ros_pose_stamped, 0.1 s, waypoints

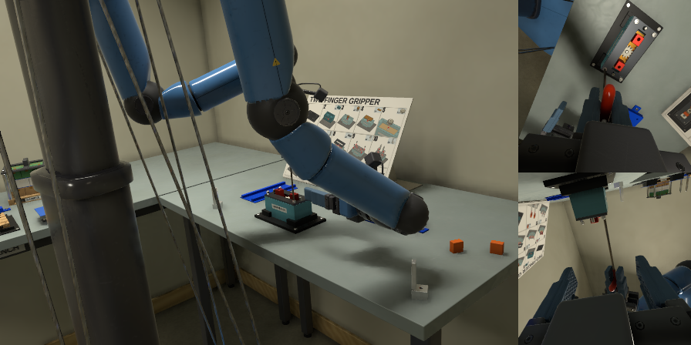R 355 -135 921, 22 98 0, -98 22 0, 80. L 370 -28 995, 0 0 -100, 98 19 0, 16. Base. Camera -410 -699 1238, 68 68 -27, 68 -72 -10
right_pose: {position: {x: 0.3552, y: -0.1350, z: 0.9208}, orientation: {x: -0.440, y: 0.553, z: 0.442, w: 0.553}}
right_gripper: {position: 0.0803}
left_pose: {position: {x: 0.3699, y: -0.0275, z: 0.9948}, orientation: {x: 0.638, y: 0.770, z: -0.002, w: 0.001}}
left_gripper: {position: 0.0156}
base: {forward: 0.0000, left: 0.0000, turn_left: 0.000}

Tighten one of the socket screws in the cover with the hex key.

right_pose: {position: {x: 0.3552, y: -0.1343, z: 0.9214}, orientation: {x: -0.437, y: 0.556, z: 0.438, w: 0.555}}
left_pose: {position: {x: 0.3705, y: -0.0281, z: 0.9953}, orientation: {x: 0.638, y: 0.770, z: -0.002, w: 0.001}}
left_gripper: {position: 0.0087}
base: {forward: 0.0003, left: -0.0002, turn_left: 0.001}
